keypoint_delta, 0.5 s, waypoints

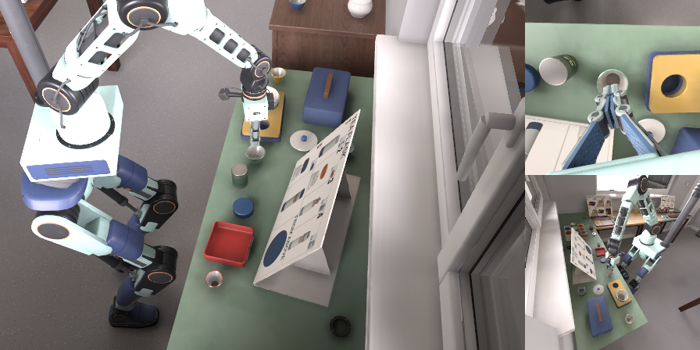R -25 1066 979, -1 100 -1, -13 1 99, 0. Base. Camera 1152, 0 78 62, 100 0 0

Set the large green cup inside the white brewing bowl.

R501518500500499501500499501
